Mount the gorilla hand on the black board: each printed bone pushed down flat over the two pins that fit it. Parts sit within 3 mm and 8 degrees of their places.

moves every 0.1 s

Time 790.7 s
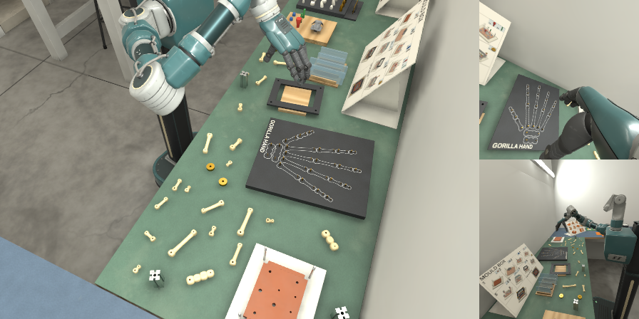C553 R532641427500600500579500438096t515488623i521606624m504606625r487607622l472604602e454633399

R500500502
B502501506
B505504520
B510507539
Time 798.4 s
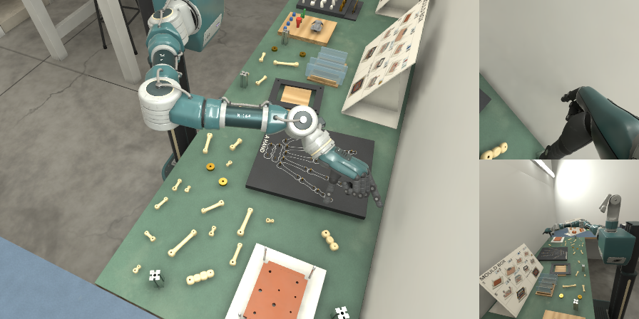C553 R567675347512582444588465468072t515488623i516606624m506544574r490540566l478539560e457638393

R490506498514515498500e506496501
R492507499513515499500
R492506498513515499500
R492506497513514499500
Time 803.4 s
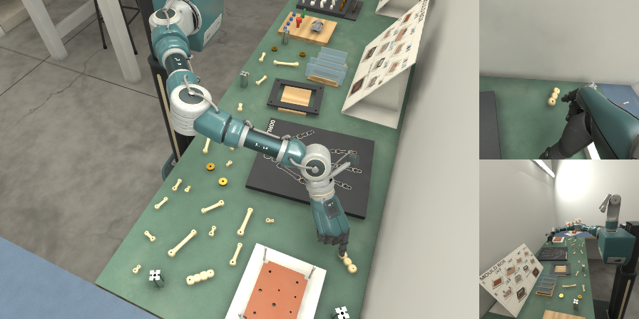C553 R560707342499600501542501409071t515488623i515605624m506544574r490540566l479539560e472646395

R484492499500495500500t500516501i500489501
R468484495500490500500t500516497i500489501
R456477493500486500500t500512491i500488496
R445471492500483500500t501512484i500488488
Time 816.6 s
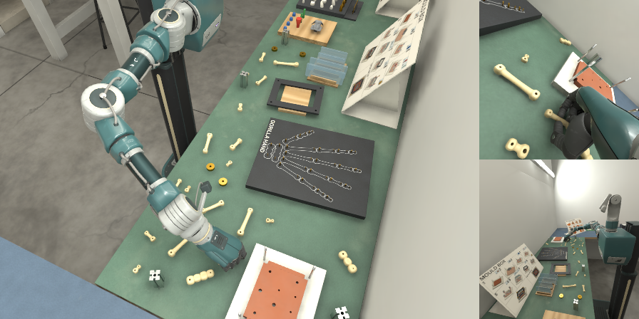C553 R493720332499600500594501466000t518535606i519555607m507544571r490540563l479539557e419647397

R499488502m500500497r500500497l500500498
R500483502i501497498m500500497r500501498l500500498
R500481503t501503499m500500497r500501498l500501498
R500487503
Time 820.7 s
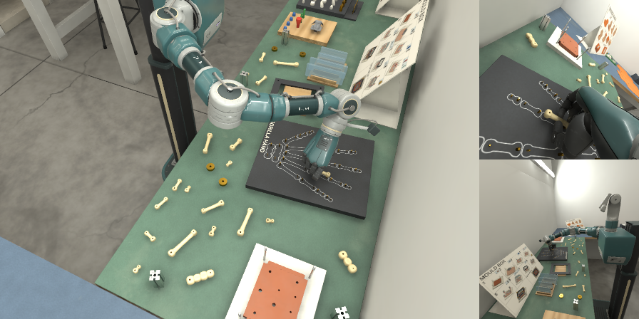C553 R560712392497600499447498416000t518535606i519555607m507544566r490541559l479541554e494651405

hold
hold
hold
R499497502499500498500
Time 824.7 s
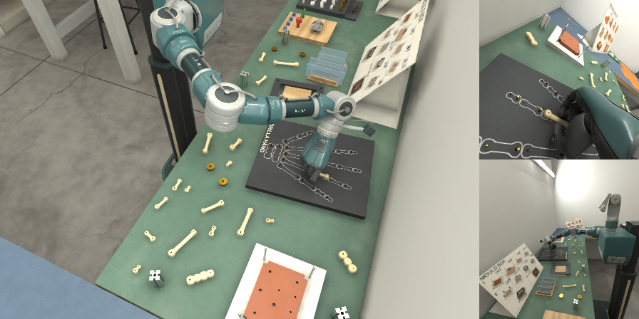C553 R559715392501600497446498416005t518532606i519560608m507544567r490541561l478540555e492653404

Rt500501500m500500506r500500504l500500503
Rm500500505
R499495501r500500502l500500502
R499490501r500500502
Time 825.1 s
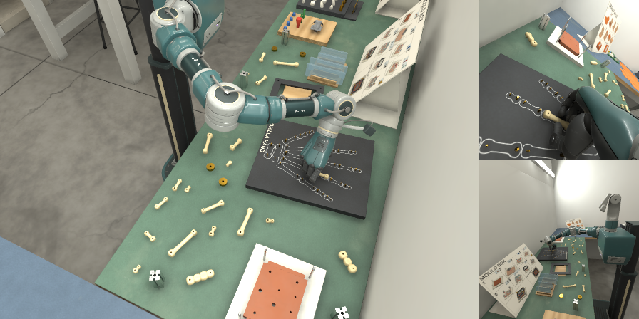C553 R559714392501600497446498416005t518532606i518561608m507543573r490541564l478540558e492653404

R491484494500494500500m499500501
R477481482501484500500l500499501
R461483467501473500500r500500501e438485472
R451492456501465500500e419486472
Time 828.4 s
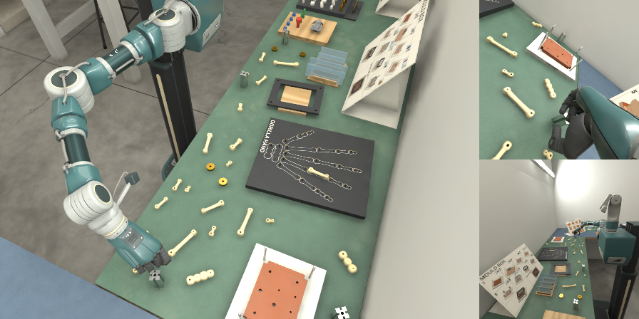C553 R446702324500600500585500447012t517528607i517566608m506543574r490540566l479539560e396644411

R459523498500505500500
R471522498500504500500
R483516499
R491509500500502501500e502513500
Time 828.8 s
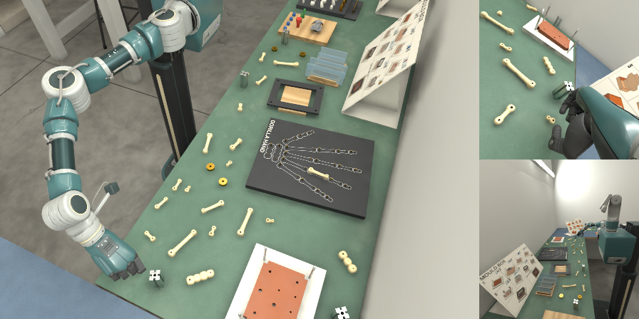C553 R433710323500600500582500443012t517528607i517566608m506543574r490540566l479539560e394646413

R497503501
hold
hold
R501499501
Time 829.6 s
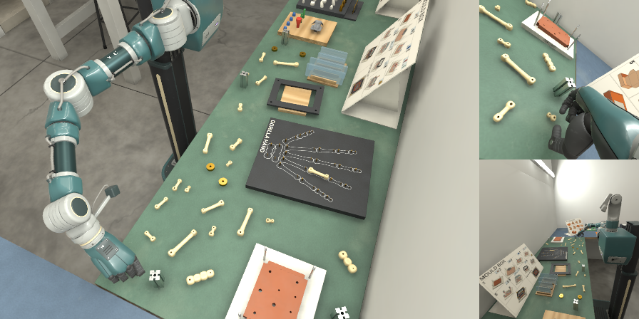C553 R432712322499600500581501442012t517528607i517566608m506543574r490540566l479539560e394649413

R513515499
R505513501
R500510502
R500508503
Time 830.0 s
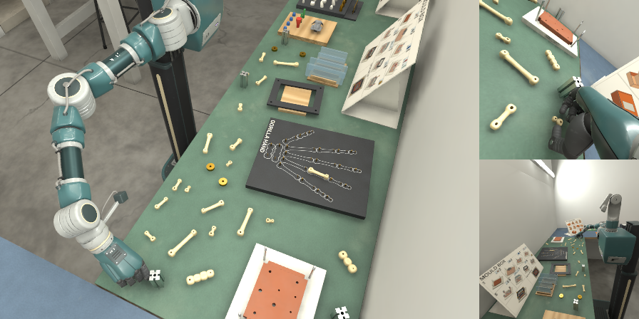C553 R435719322499600501581501441012t517528607i517566608m506543574r490540566l479539560e396650411

R500506503
R500503502
hold
hold
Rt500503500i500498501
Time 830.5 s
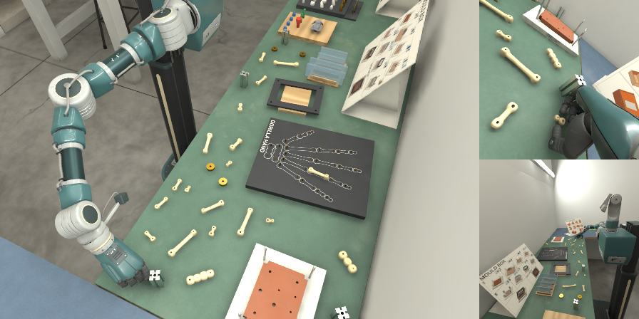C553 R435720322499600500581501441012t517528607i517566607m506543574r490540566l479539560e396650411

Rt500505500i500495501
hold
Ri501495500
Ri501495500
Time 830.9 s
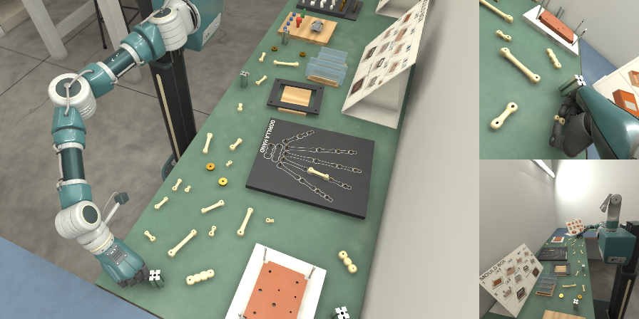C553 R435720322499600500581501441004t517533607i518561608m506543574r490540566l479539560e396650411

Rt500501500i501495500
Rt500502499i500495500
Rt500503499i500495500
Rt500500499i500499500
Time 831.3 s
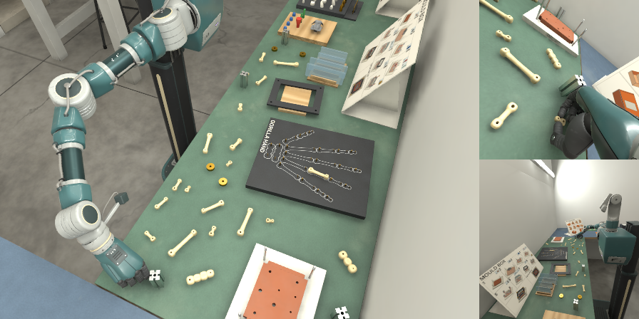C553 R435720322499600500581501441000t517534606i518556608m506543574r490540566l479539560e396650411

Rt500501499i500498499m500500499r500500499l500501499
Ri501498498m500500497r500500497l500500497
Rt501503499i501497499
Rm500500497r500500497l500500497
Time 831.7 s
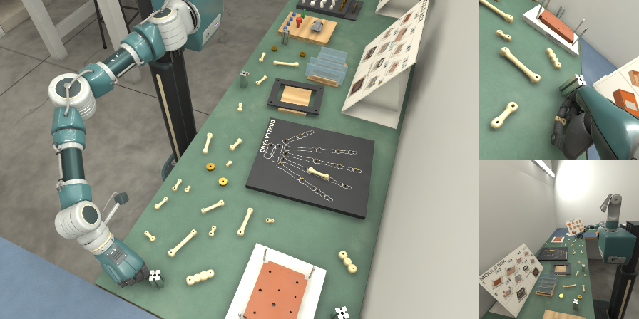C553 R435720322499600500581501441000t517534606i519556607m506543572r490540564l479539558e396650411

Ri500497499m500500497r500500497
Rm500500497l501501498
R501498501t500503499m500500497r500501498
R501496501m500501498l500501499
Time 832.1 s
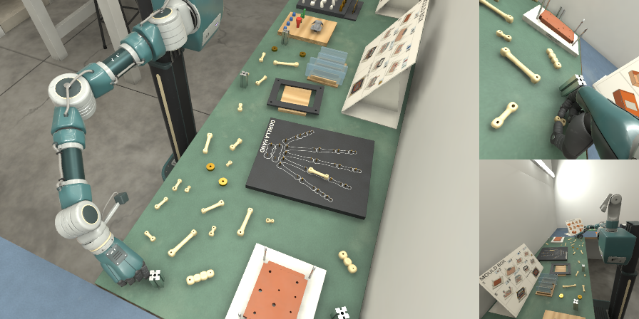C553 R435720322499600500581501441000t518535606i519556607m506543568r491541561l479540555e396650411

R501491501
R501487502r499501498l500501499
R500481501
R500479500
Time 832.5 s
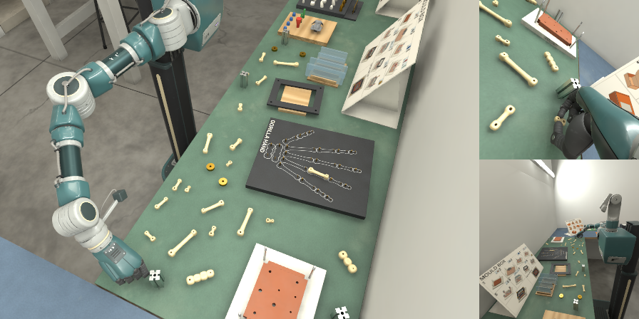C553 R435716321499600500581501441000t517535606i519556608m506544566r490542559l479541554e395649411

R500484500
hold
hold
hold
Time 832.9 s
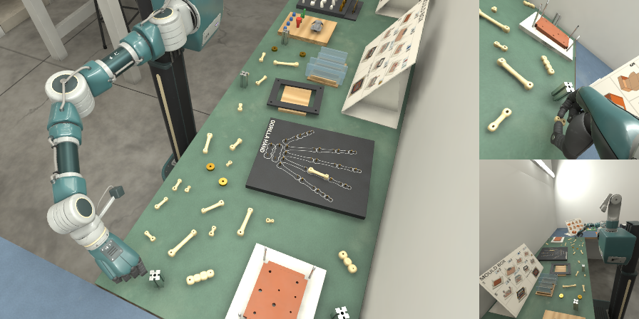C553 R435712321499600500581501441000t517535606i519556608m506544566r490542559l479541553e395648411

R501499502
R502498502
R503493503500501500500
R507486506500502499500
R518477511500505499500
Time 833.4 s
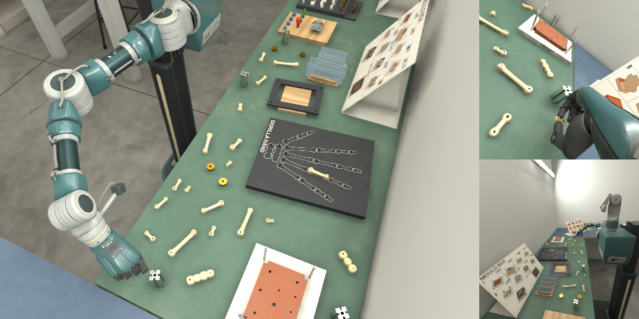C553 R437708322500600501579500439000t517535606i519556608m506544566r490542559l479541553e394647412

R532471517501509499500
R549479522501514500500
R561491526501517500500
R568500527501518499500
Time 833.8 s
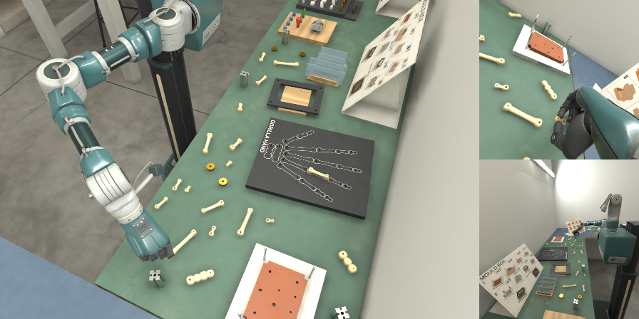C553 R457701331500600501566501425000t517535606i519556608m506544566r490542559l479541553e392641414

R567502527501519498500e516494487
R565503527501520498500e520501484
R564504527500520499500e528506479
R566504527500519499500e536509475
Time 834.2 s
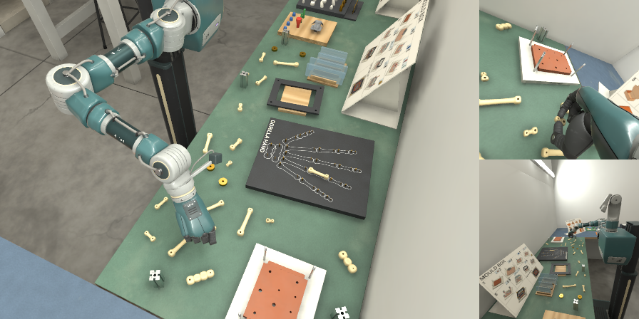C553 R483703341502600502544501410000t517535606i519556608m506544566r490542559l479541553e400640408

R567505528500519499500
R566503528500520499500
R564502528500520499500
R565501527500519499500
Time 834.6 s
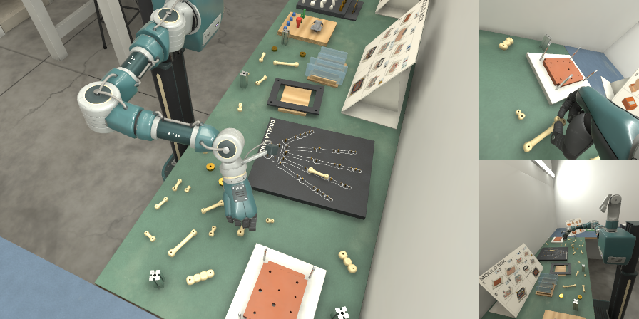C553 R510704352504600501519500402000t517535606i519556608m506544566r490542559l479541553e419645398

R565502527500519499500
R566502528500519499500
R565503529500519499500
R564503530500519499500e578509502
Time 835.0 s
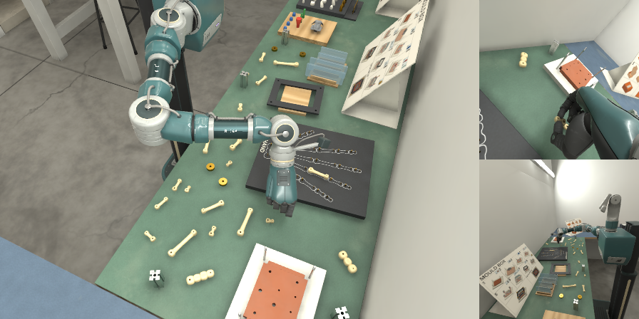C553 R537706362506600500492501400000t517535606i519556608m506544566r490542559l479541553e448652392

R563503529500519499500
R564502529499519499500
R563503530500519499500
R559503529499517499500
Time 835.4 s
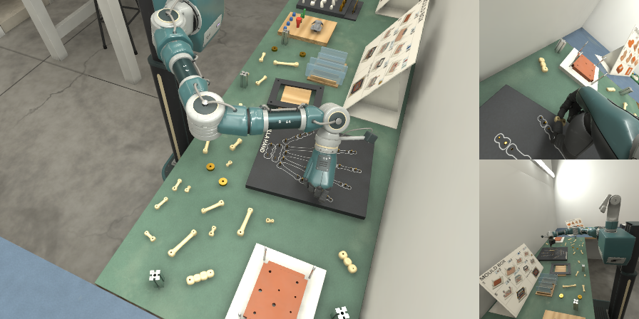C553 R563707374507600499466501406000t517535606i519556608m506544566r490542559l479541553e481655399

R552504525499515499500
R541506520499512499500
R531508515499509498500
R519506510499506498500
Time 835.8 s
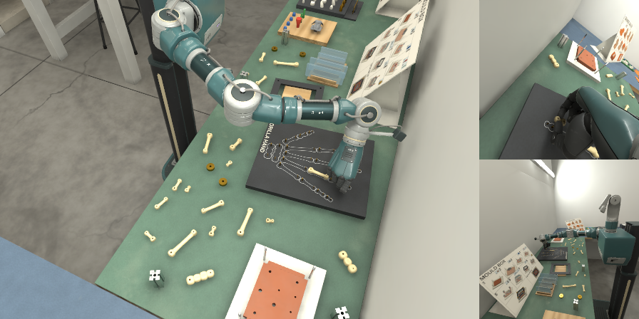C553 R578710380507600497453501412000t517535606i519556608m506544566r490542559l479541553e503657412

R511504507
R504501503499501499500
R501500502
hold
hold
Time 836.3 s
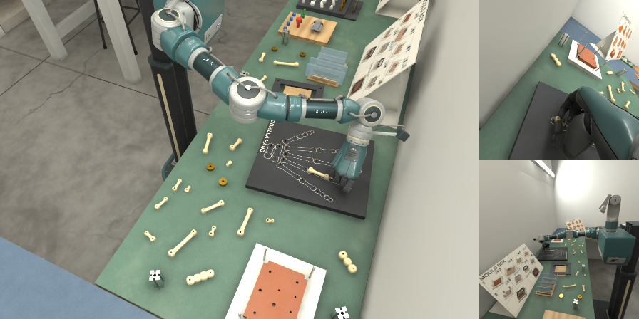C553 R581711382509600496450501413000t517535606i519556608m506544566r490542559l479541553e506658416

R499500501500503500500
R499501500500504500500
R500501500500503500500
hold
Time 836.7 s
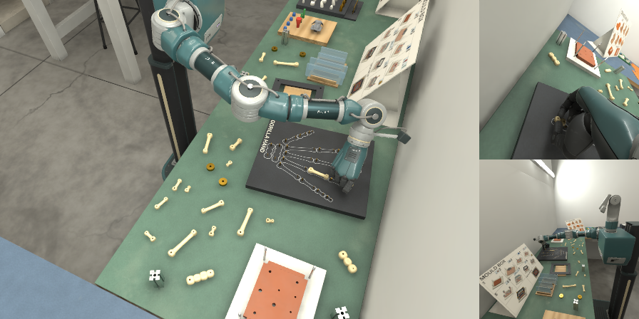C553 R581712381508600496447501415000t517535606i519556608m506544566r490542559l479541553e508658417

R498500501
R497501501
R496503500
hold
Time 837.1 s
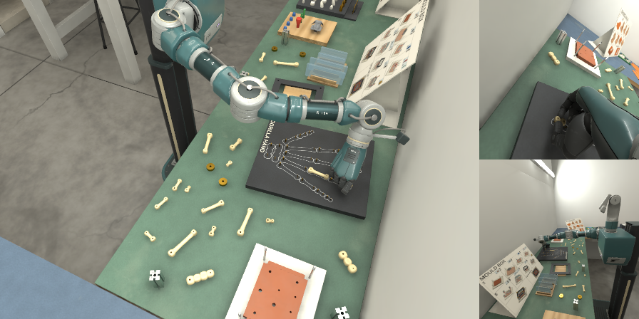C553 R580712381508600496447501415000t517535606i519556608m506544566r490542559l479541553e507658417

R498502501t500502500i501496498
hold
R499501501
hold
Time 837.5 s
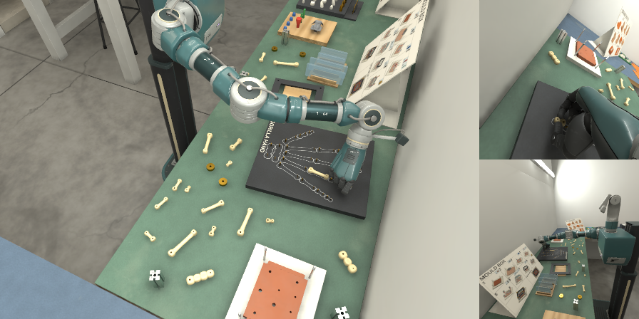C553 R580713381508600496447501415000t517534607i519555607m506544566r490542559l479541553e507659416

hold
R499501501
R499503502
R499504502
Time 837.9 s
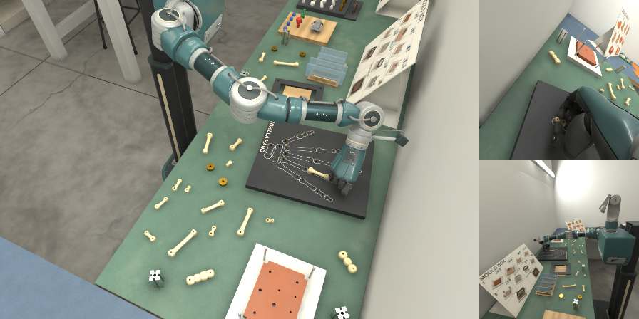C553 R580714381508600496447501415000t517534607i519554607m506544566r490542559l479541553e507659417

hold
R499501501
hold
hold
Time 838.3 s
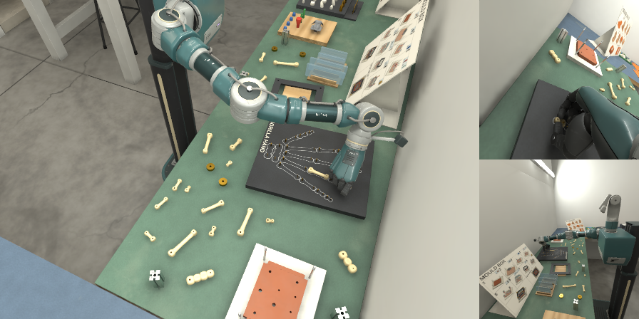C553 R580715381508600496447501415000t517534607i519554607m506544566r490542559l479541553e507660417

Rt501503498i500498499
hold
Rt500502499i500499500
Rt500500501i501500500
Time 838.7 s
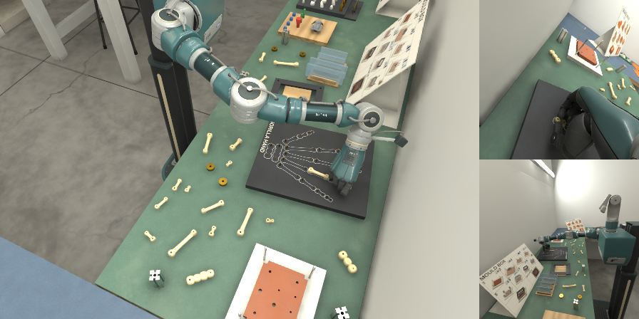C553 R580715381508600496447501415000t517534606i519554607m506544566r490542559l479541553e507660417

Rt500499500i500501500
Rt500498500i500502500
Rt500497500i500503500
Rt500497501i500503500
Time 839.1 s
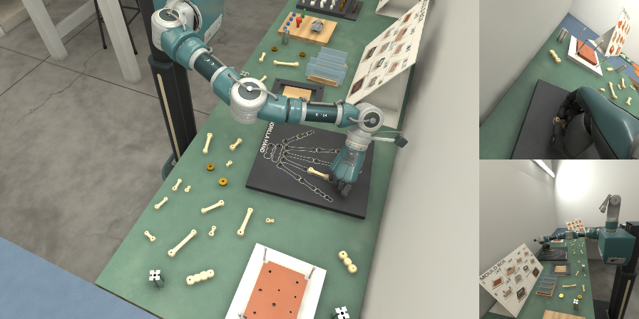C553 R580715381508600496447501415004t517531607i519557607m506544566r490542559l479541553e507660417

Rt500497500
hold
Rt500498500
R499498502t500501500i499502500m500500503r500500502l500500502
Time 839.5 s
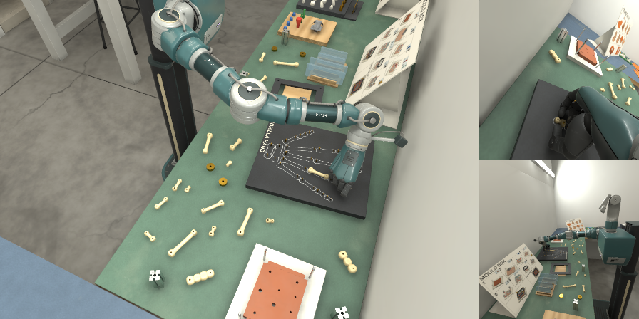C553 R580715381508600496447501415007t517529607i519559607m506544567r490542559l479541553e507660417

R499494502t500503500m500499504r500498503l500498503
R498489501500500501500i499502501m500499504r500498503
R490484497501496501500m500499503r500499503l501499503e489491489
R474481492501488501500m500500502r500501503e465488469
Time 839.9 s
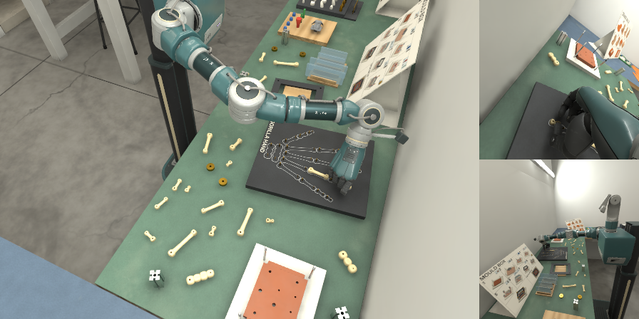C553 R578711380507600497450501413005t517532607i518561608m506543571r490540563l479539557e506658415

R457481485500479501500m500500502r500500502e440489455
R443489481500472501500m500500502r500500502l500500502
R435496479501467502500m500501502
R431500479501465502500
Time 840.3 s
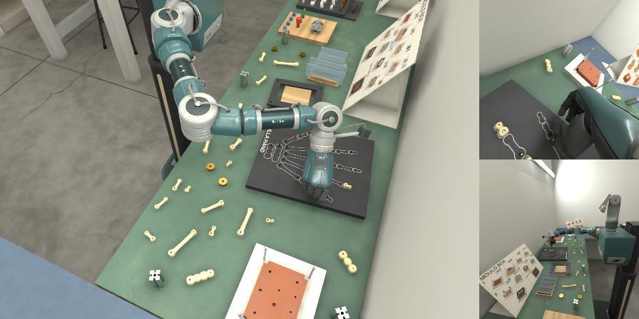C553 R555707372506600500488500401005t517532607i518561608m506543574r490540565l479539559e476655397

R432499479500465502500
R432501479500465501500
R432501479500465501500
R432501481500465501500
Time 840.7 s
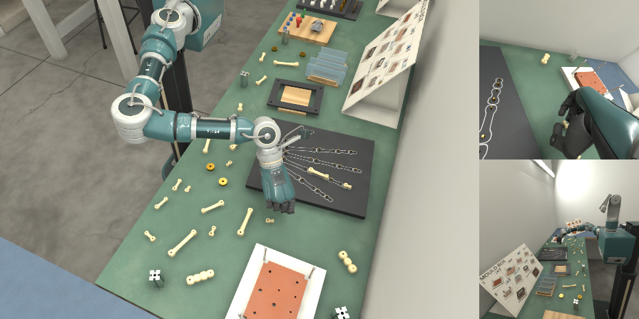C553 R528708363504600502536500407005t517532607i518561608m506544574r490540566l479539560e438650393

R433500482500466501500
R435501481500467501500
R438503479500469501500
R443504480499471501500
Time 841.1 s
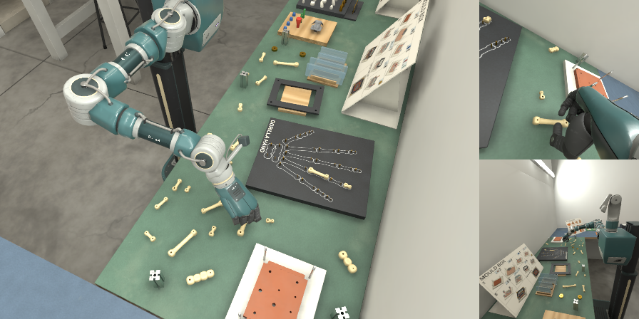C553 R502709356501600503573501432005t517532607i518561608m506544574r490540566l479539560e411643401

R449505482499474500500e471494516
R454505484499477500500
R460505485499479500500
R468505489498483501500
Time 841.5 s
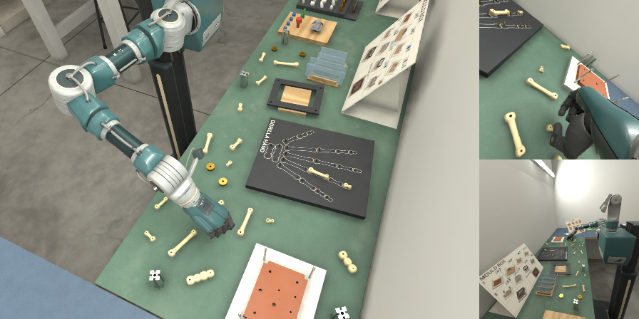C553 R484711348500600501591500458005t517532607i518561608m506544574r490540566l479539560e401641407

R479504494498489500500
R489502498499494500500
hold
hold
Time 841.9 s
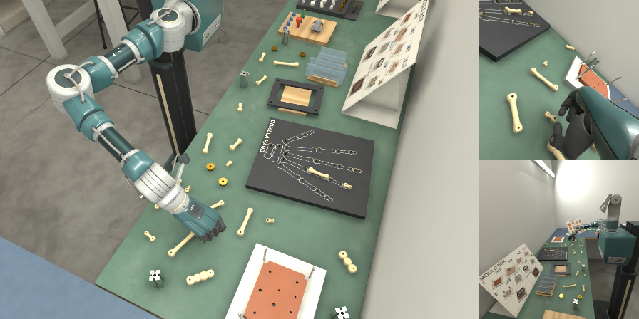C553 R480712347500600500594500465005t517532607i518561608m506544574r490540566l479539560e399641408

hold
hold
R506505503t500497500i499504500
R511510504t500496501i499505500
R510513503t500496500
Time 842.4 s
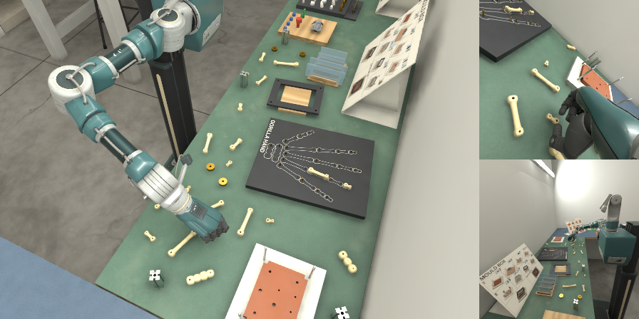C553 R482714348500600500594500465009t517530607i518564608m506544574r490540566l479539560e401642407

R504512502
R499511501
R498510502
R499507501
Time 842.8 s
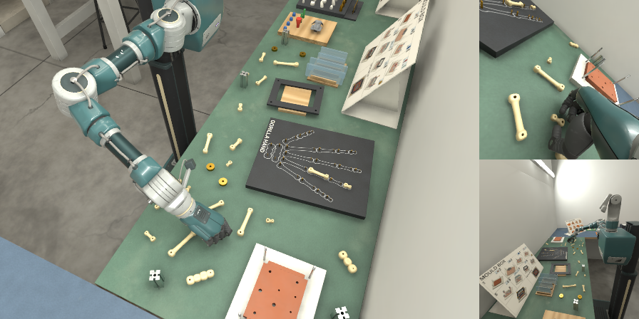C553 R482719348500600500593500464012t517528607i517566608m506544574r490540566l479539560e402642406

R500504501
hold
hold
R500500502
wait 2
Rt500505500i500495501
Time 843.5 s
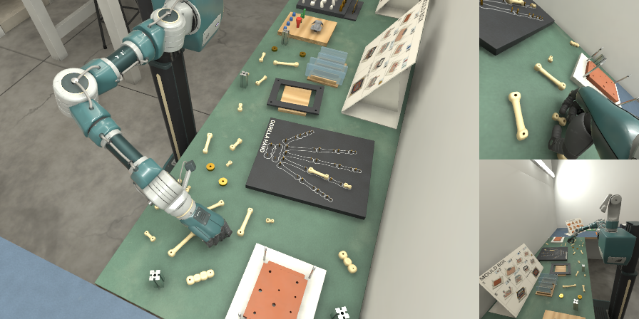C553 R482720347500600500593500464012t517528607i517566607m506544574r490540566l479539560e403642406

hold
R500500502500500501500
Rt500502500i501495500
Ri501495500
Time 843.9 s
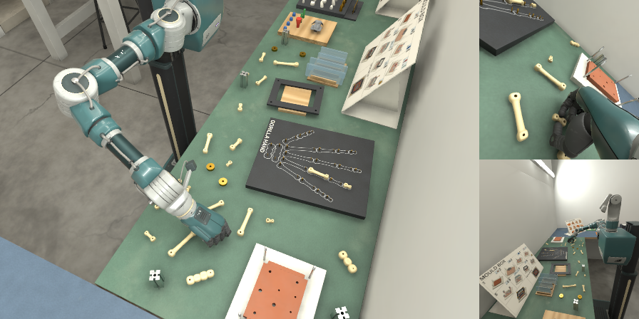C553 R483720348499600500593501464004t517533607i518560608m506544574r490540566l479539560e403642406

Rt500502500i500495500
Rt500503500i500495500
R499497501t500503500i500495500
R499494501t500499499i500499499
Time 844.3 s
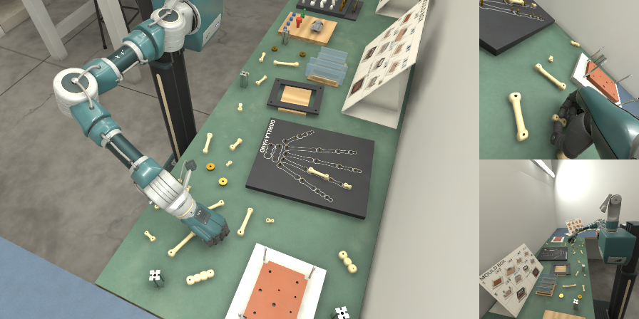C553 R482719348499600500593501464000t517535607i518556609m506544574r490540566l479539560e403642406

R499490502t501502498i501498498m500500499r500500499l500500499
R500485503t501505497i501496497m500500497r500500497l501500497
R500481503t501506497i501495497
R500483502i501494497m500500497r500500497l501501497
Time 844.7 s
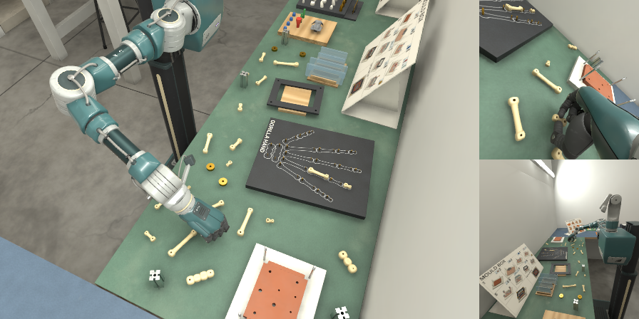C553 R482714348499600500593501464000t518535606i519555607m506544571r490540563l479539557e401641407

R500490501t501506498m500500497r500500497
Rm500500497l500500498
Rm500500497r500500497l500500498
Rm500500497l500500498
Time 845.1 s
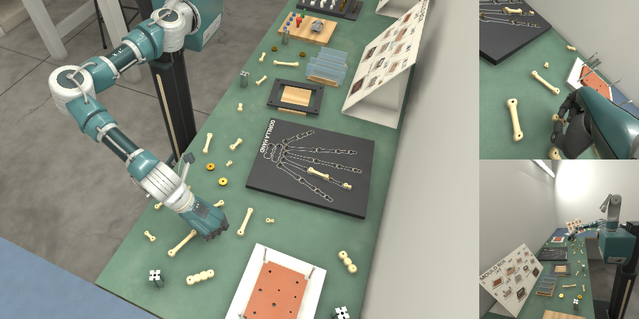C553 R482712348499600500593501464000t518536606i519555607m506544567r490540559l479540554e401641407

hold
Rm500500497r500501498l500501498
R501499502
hold
Rm500501498r500501499l500501499
hold
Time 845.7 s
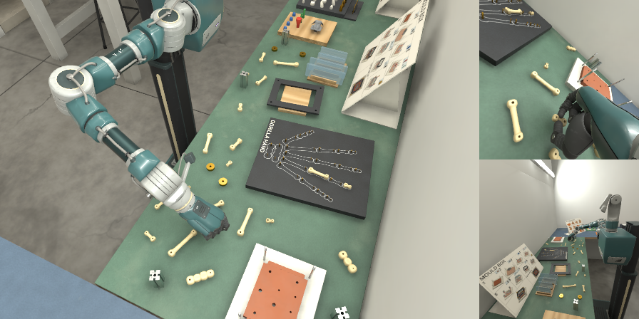C553 R483712348499600500593501464000t518536606i519555607m506545563r490542557l478542551e401641407

hold
R506498503500504500500r499501499
R513497506501509500500
R523494510501517500500
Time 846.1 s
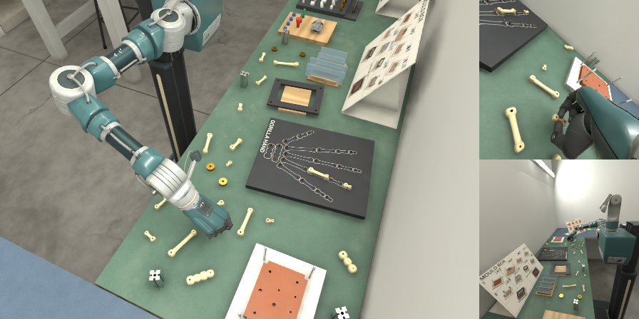C553 R486712349499600501590501457000t518536606i519555607m506545562r490543556l478542551e401641407

R529491513501524500500
R535489516500528499500
R538489518500529499500
R541489518500531499500
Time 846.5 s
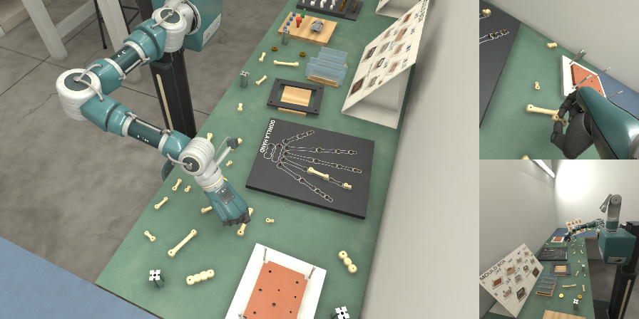C553 R498708354500600502572501430000t518536606i519555607m506545562r489543556l478542551e406641404

R546490517500534499500
R550492517500537499500
R552495519500538499500
R552498520500538499500e574517482
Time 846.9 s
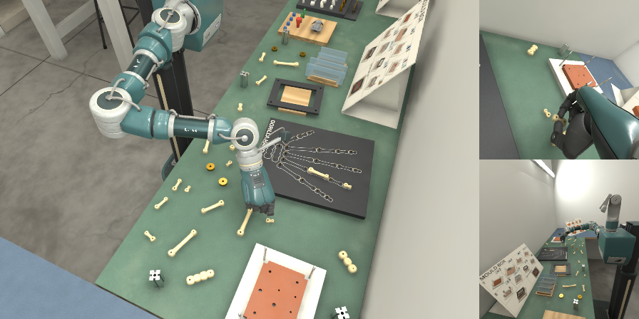C553 R517705361503600502530501405000t518536606i519555607m506545562r489543556l478542551e426648395

R552501520500538500500e580517489
R553501519500538500500e585514496
R552505521500538500500
R551504520499536500500
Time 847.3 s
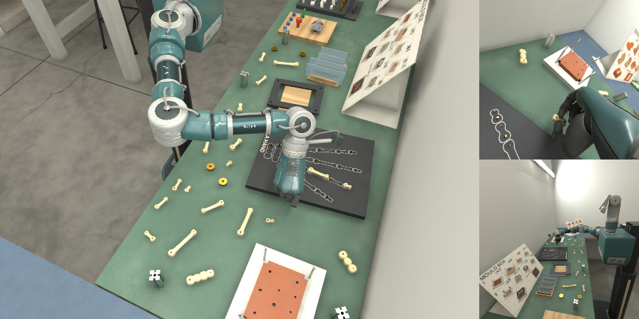C553 R542707369504600500472501404000t518536606i519555607m506545562r489543556l478542551e459654393

R545505519499533499500
R537506516499529499500
R528508513500524499500
R521508511500518499500
